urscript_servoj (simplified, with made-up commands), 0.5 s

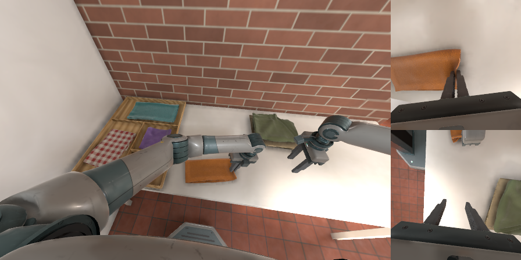R joints 85 67 -109 114 78 -70 -41, 497 -409 961, 0 0 -100, 100 0 0, 60. L joints 53 -11 -85 66 52 -95 88, 497 -154 822, -4 16 -99, 19 -97 -17, 7. Torso joints 856. Base. Head 8 50. Camera 131 6 1577, 63 9 -77, 14 -99 0
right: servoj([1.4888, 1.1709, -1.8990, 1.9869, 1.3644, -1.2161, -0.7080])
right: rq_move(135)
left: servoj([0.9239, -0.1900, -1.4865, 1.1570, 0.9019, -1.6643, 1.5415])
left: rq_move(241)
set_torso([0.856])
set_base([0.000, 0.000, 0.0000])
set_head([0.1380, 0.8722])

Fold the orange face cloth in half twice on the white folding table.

right: servoj([1.4887, 1.1725, -1.8991, 1.9879, 1.3640, -1.2156, -0.7085])
left: servoj([0.9280, -0.0946, -1.4387, 1.3505, 0.9024, -1.6659, 1.5880])
left: rq_move(255)
set_base([0.000, 0.000, -0.0001])
